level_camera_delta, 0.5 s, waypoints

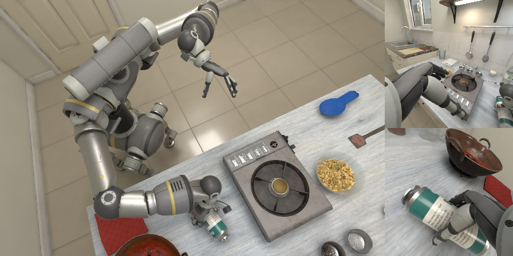R -42 919 83, 29 96 -4, -77 21 -60, 81, tips 13 -7 104, 18 86 105, 3 86 105, -10 87 102, -24 86 87. L 20 616 438, -1 71 -71, -98 12 14, 81, tips 13 10 103, 18 -89 104, 3 -89 105, -11 -90 102, -24 -88 86. Camera 957, -10 88 46, 99 11 0

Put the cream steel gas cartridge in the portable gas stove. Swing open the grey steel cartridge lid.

R500500500t500500500i500500499m500500500r500501500l500501500 L571586447526548465500
